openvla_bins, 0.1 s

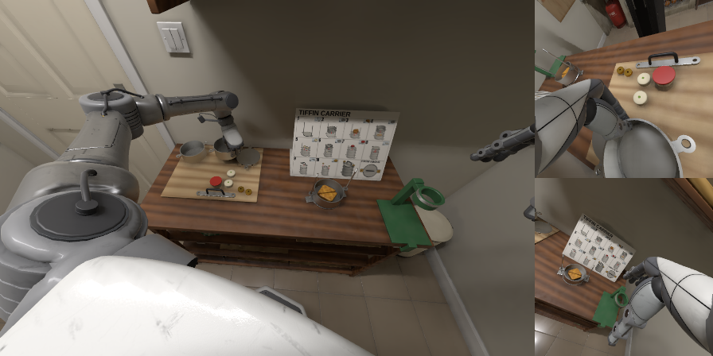R 401 4 301, 0 63 78, 18 -76 62, 104, tips 9 -10 133, 25 112 135, 7 113 135, -11 113 131. L -164 -112 830, -15 46 88, -60 -74 29, 0, tips 17 -42 134, 18 -55 135, 7 -47 71, -11 -45 62. Base. Head 25 51. Camera 661, 0 -63 -78

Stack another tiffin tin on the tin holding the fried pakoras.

128 128 128 128 128 128 255 128 128 128 128 128 128 128 128 128 128 128 128 145 131 117 128 131 132 1 128 128 128 128 128 128 128 128 128 128 128 128 128 128 128 128 128
